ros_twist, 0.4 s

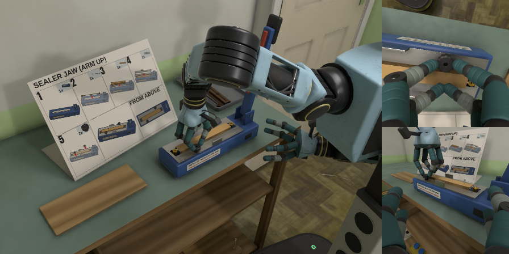R 205 195 93, 56 83 -1, 83 -56 1, 112, tips 19 -66 131, 19 66 131, -19 66 131, -19 -66 131. L 280 414 90, 0 0 -100, -40 92 0, 18, tips 19 17 130, 19 -17 131, -19 -7 127, -19 4 127. Base. Camera -430 750 757, 71 -33 -62, -39 -92 4

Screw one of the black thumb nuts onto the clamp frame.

right_twist: {linear: {x: 0.000, y: 0.000, z: 0.000}, angular: {x: 0.00, y: 0.00, z: 0.00}}
right_gripper: {position: 0.112}
right_thumb: {thumb_x: 0.000, thumb_y: 0.000, thumb_z: 0.000}
right_index: {index_x: 0.000, index_y: 0.000, index_z: 0.000}
right_middle: {middle_x: 0.000, middle_y: 0.000, middle_z: 0.000}
right_ring: {ring_x: 0.000, ring_y: 0.000, ring_z: 0.000}
left_twist: {linear: {x: 0.001, y: -0.025, z: -0.002}, angular: {x: 0.00, y: 0.01, z: -1.27}}
left_gripper: {position: 0.004}
left_thumb: {thumb_x: 0.000, thumb_y: 0.021, thumb_z: 0.007}
left_index: {index_x: 0.000, index_y: -0.029, index_z: 0.015}
left_middle: {middle_x: 0.000, middle_y: -0.029, middle_z: 0.013}
left_ring: {ring_x: 0.000, ring_y: 0.028, ring_z: 0.013}
cmd_vel: {linear: {x: 0.000, y: 0.000}, angular: {z: 0.000}}
